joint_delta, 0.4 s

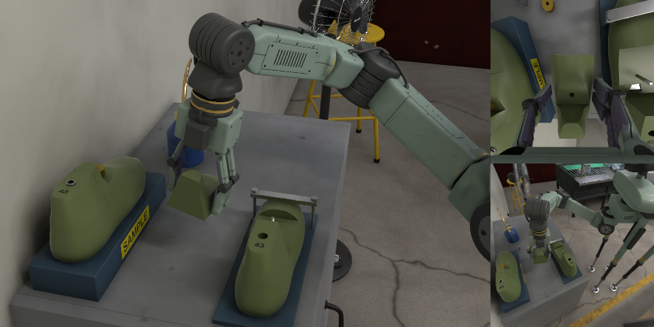R joints 20 110 -67 96 106 -104 -22, 651 266 1025, 14 8 -99, -96 -23 -15, 71. Torso joints 580. Base. Camera 121 853 1539, 52 -69 -51, -80 -61 2

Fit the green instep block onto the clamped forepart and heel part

R565533608577601446497491 B500500500
